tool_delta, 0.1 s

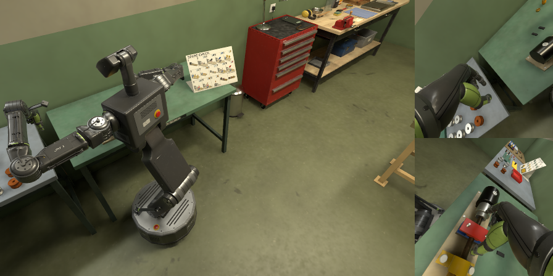R -535 1011 1267, 6 100 -6, -77 0 -64, 69, tips 15 -10 123, 15 105 124, 6 44 78, -10 40 74, -21 38 73. L -857 824 906, 0 100 0, 49 0 -87, 13, tips 15 -27 124, 15 -67 125, 6 -43 74, -10 -40 66, -21 -39 59. Base. Camera 1980, 0 71 71, 100 0 0

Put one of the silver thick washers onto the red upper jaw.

R500500500500500500502t500498499i500501500m500500496r500501493l500501488 L500500500500500500499t500500500i500500500m500500500r500500500l501500499 B500500500
